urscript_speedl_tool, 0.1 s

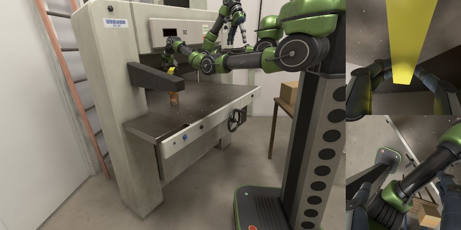R 378 -6 1069, -1 100 -1, -23 0 97, 126, tips 0 -75 146, 12 74 147, -12 74 147. L -27 140 1291, 13 81 57, -97 0 24, 34, tips 0 25 145, 12 -26 147, -12 -26 146. Camera 1314, -4 36 93, 99 11 0

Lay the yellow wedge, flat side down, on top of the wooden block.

speedl(in_tool([0.000, 0.000, 0.000, 0.00, 0.00, 0.00]), a=5) # right
rq_move(0) # right
set_thumb([0.000, 0.000, 0.000]) # right
set_index([0.000, 0.000, 0.000]) # right
set_middle([0.000, 0.000, 0.000]) # right
speedl(in_tool([0.045, 0.003, 0.056, 0.12, 0.17, -0.08]), a=5) # left
rq_move(216) # left
set_thumb([0.000, 0.000, 0.000]) # left
set_index([0.000, 0.000, 0.000]) # left
set_middle([0.000, 0.000, 0.000]) # left
